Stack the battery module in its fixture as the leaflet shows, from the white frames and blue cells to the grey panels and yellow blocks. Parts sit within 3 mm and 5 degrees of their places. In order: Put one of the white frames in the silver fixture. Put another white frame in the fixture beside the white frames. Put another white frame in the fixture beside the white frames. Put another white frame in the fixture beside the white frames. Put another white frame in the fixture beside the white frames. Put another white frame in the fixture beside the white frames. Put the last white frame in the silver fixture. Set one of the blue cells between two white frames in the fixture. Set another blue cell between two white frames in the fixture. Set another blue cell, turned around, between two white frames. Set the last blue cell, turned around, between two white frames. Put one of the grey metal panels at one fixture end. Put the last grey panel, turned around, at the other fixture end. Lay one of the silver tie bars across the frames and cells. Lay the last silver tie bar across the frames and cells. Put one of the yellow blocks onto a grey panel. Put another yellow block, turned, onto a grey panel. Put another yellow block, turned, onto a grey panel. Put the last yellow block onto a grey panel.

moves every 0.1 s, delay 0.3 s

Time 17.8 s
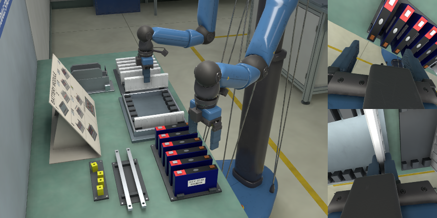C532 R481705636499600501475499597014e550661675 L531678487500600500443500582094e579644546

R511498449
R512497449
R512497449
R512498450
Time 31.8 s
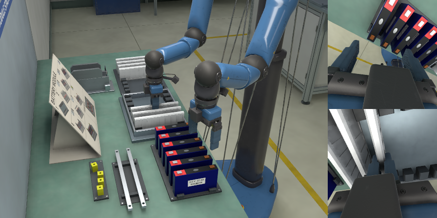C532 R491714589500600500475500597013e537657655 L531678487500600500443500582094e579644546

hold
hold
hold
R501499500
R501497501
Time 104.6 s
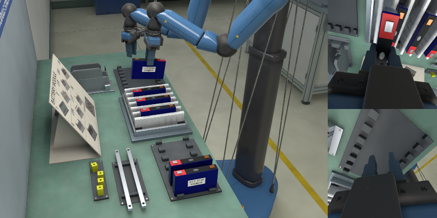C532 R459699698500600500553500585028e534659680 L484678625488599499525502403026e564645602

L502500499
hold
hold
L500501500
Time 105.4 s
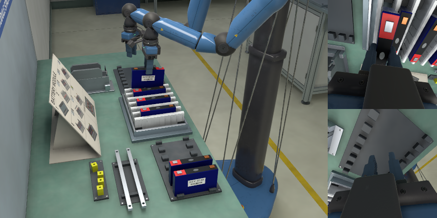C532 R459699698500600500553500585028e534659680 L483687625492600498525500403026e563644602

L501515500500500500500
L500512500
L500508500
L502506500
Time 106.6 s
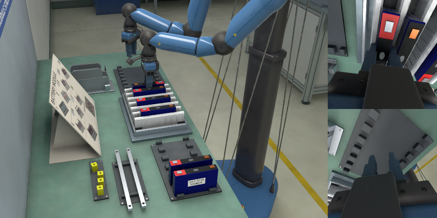C532 R459699698500600500553500585028e534659680 L482706625499600499524500403026e561643602

hold
L500497500
L500497500
hold
hold
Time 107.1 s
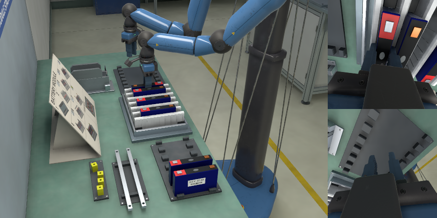C532 R459699698500600500553500585028e534659680 L482707625500600500524500403026e558641602

L500499500500500500510
L500499500500500500507
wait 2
L501501500
L501499500
L501496500
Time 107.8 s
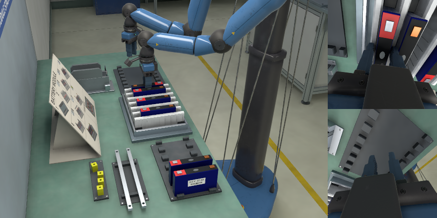C532 R459698698500600500553500585028e534659680 L482706625500600500524500403033e558641602

L501489500
L501481499500499500500
L505477486500491500500
L510479469500480500500
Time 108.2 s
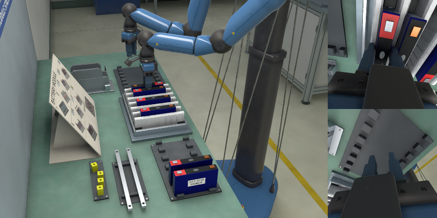C532 R459699698500600500553500585028e534659680 L482706625500600500524500403033e558641602

L514487458500471500500
L516495452500467499500
L516499450500466499500
L516500450500466500500
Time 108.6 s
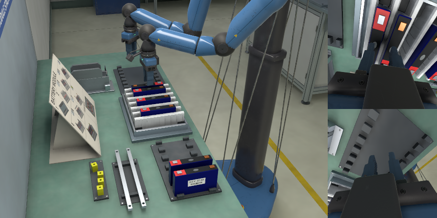C532 R459699698500600500553500585028e534659680 L484697618500600500539500408033e562644599

L516500450499466500500
L516500451499466499500
L516500451500466499500
L516500450500466500500
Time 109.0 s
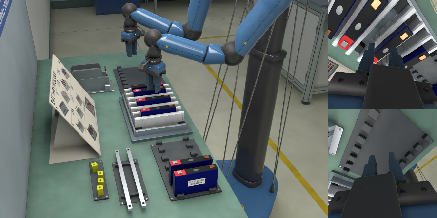C532 R459698697500600500553500585028e534659680 L491696596500600501579501439033e570650590

L516499450499466500500
L516499451499467500500
L516499451500467500500
L516500451500466499500
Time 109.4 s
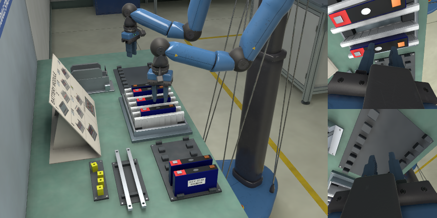C532 R459698698500600500553500585028e534659680 L498696574500600501599500488033e576653583

L516500451500466499500
L515499451499467500500
L515499450499467500500
L516499450500466500500
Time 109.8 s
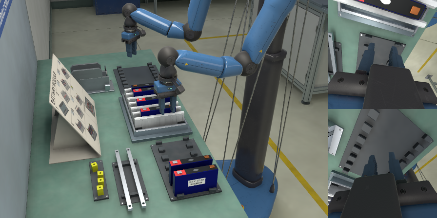C532 R459698698500600500553500585028e534659680 L505695552500600501592500539033e579654576

L516499451500466500500
L516500451499466499500
L515499451499466499500
L516499451499467500500
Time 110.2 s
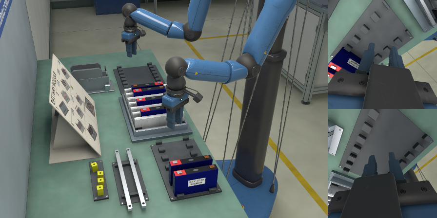C532 R459698698500600500553500585028e534659680 L512695527499600501555500584033e580652566

L515500453499468500500
L514501456500470500500
L511503468500478500500
L506505481499487500500
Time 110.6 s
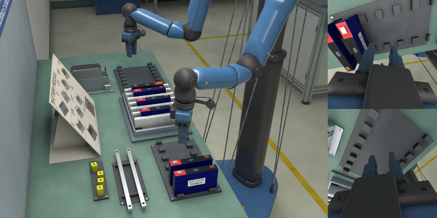C532 R459698698500600500553500585028e534659680 L518695508500600500512500599033e579649558

L503503491499494500500
hold
hold
L500500501500500500500
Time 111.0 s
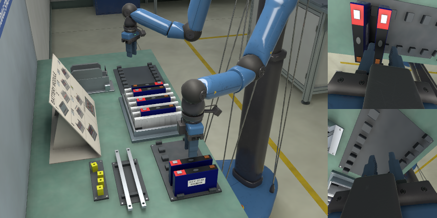C532 R459698697500600500553500585028e534659680 L523697493500600500476500597033e578645550

hold
L500505500
L500510500
L500516501
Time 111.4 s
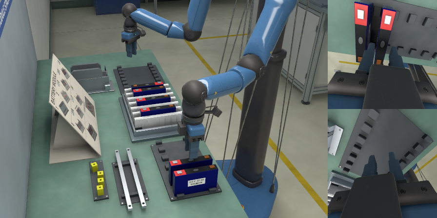C532 R459698698500600500553500585028e534659680 L523697493500600500475500597033e578645550

L500522501
L501521501
L501515500
L500508500
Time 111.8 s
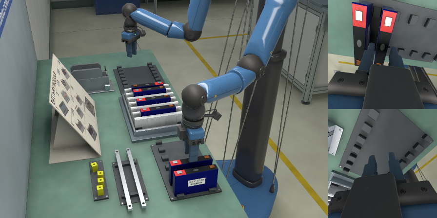C532 R459698698500600500553500585028e534659680 L523703493500600500475500597033e578646550

L500502500
hold
hold
L500500500500500500482
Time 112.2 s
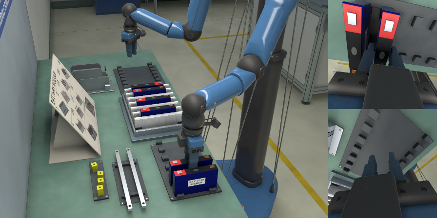C532 R459698698500600500553500585028e534659680 L523708493500600500475500597033e578646551

hold
hold
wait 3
L500499500
L500493500
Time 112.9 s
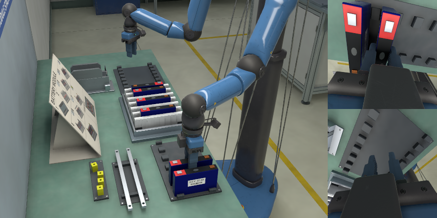C532 R459698698500600500553500585028e534659680 L523708493500600500475500597026e578646550

L500485501500501500500
L496475510500509500500
L493467524500519500500
L490470536499527500500
L487478543499533499500
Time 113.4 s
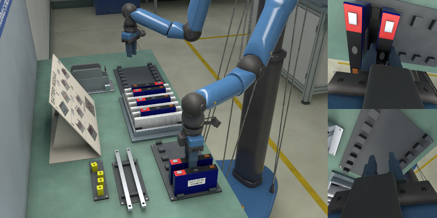C532 R459698697500600500553500585028e534659680 L523706493500600500476500597026e578646551

L486484546500535499500
L486485545500536499500
L487485544499536500500
L487485545499536500500
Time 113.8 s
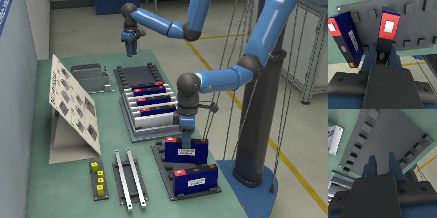C532 R459698697500600500553500585028e534659680 L519696507501600499515500599026e579649558

L488484546498536501500
L488484546497536503500
L489484546496536504500
L490484546496536504500
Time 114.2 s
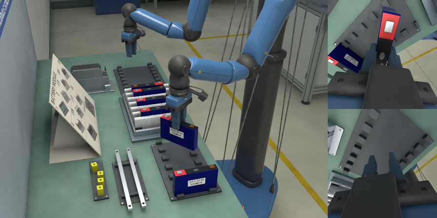C532 R459698697500600500553500585028e534659680 L513690527501600498565501576026e579652567

L490484545496535504500
L489483544496535504500
L489483543495535504500
L488484543495535503500
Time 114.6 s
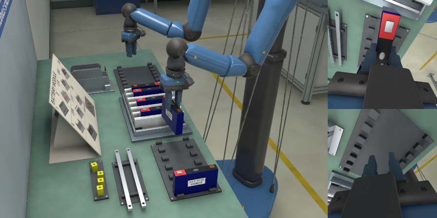C532 R459698698500600500553500585028e534659680 L508684547494600493595508529026e582655576

L487486544496535502500
L486488544496535501500
L485492544496535500500
L484495544496535498500
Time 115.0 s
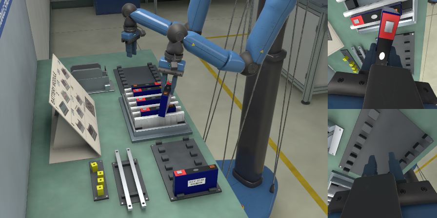C532 R459698697500600500553500585028e534659680 L503678566485598492596513475026e583656582

L483499543497534497500
L482502543497534496500
L484510538497530494500
L486518531498524494500
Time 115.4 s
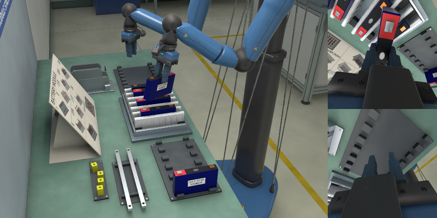C532 R459698698500600500553500585028e534659680 L495675589483598496563508423026e576653589

L491520519499515495500
L497516507
L500508500500500499500
hold
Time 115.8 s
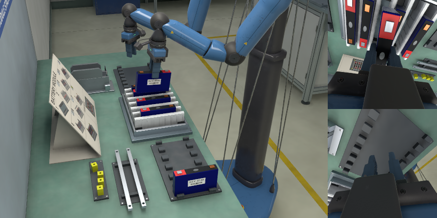C532 R459699698500600500553500585028e534659680 L488682604491600498527501404026e569649594

hold
L501497500500500501500
hold
hold
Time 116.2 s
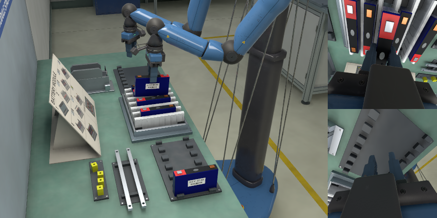C532 R459698697500600500553500585028e534659680 L488686605493600498525500403026e568649594

L500500500
L500504499
L501510499
L501515500
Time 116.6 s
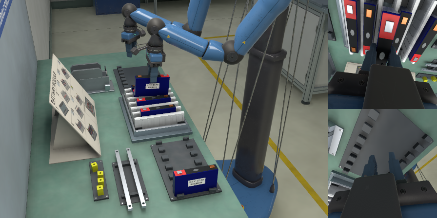C532 R459699698500600500553500585028e534659680 L488686605492600498524500403026e569649594

L501516501
L500515501
L501513500
L501509500
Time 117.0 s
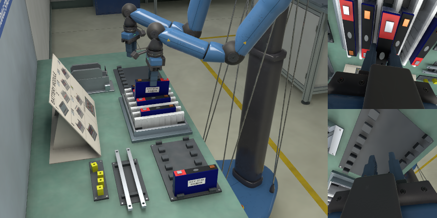C532 R459699698500600500553500585028e534659680 L488692605492600498525500403026e570650594

L502506501
L503505501
L502507501500500498500
L499509500501500497500
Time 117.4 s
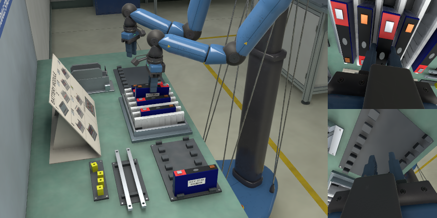C532 R459699698500600500553500585028e534659680 L488699605492600498525500403026e571650593

L497511499502500496500
L497511499502500495500
L498506499501500496500
hold
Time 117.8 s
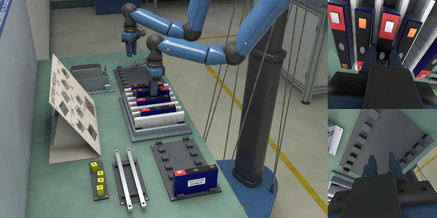C532 R459698698500600500553500585028e534659680 L488703605495600498525500403026e570650593

hold
hold
L500497500500500500500
hold
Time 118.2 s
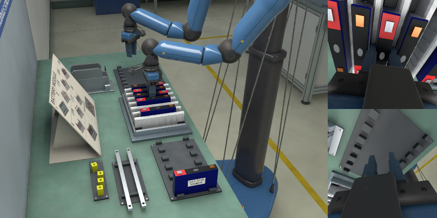C532 R459699698500600500553500585028e534659680 L487707604500600500525500403026e566648593

hold
hold
hold
hold
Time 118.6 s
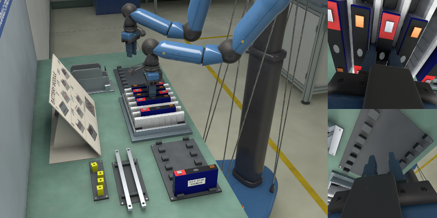C532 R459699698500600500553500585028e534659680 L487707604500600500525500403026e566648593

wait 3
L501499500500500500510
L501499500500500500507
hold
hold
L501500500
L501497500
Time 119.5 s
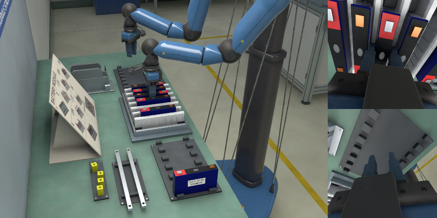C532 R459698698500600500553500585028e534659680 L487707604500600500525500403035e566648593

L500491501
L500484501
L503479492500494500500
L509478475500482500500
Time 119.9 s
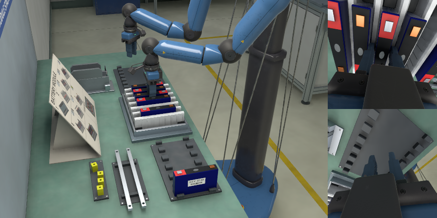C532 R459699698500600500553500585028e534659680 L487706604500600500525500403033e566648593

L513483460500472500500
L515492452500466499500
L516498449500463499500
L517500449500463500500
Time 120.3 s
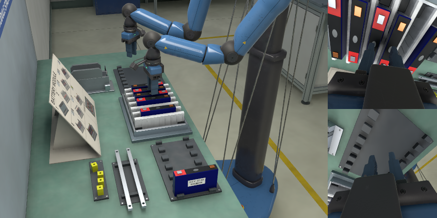C532 R459699698500600500553500585028e534659680 L489697597499600500542500409033e568649591

L517500450500463500500
L517500450499464499500
L516499449499464499500
L516499449500463500500
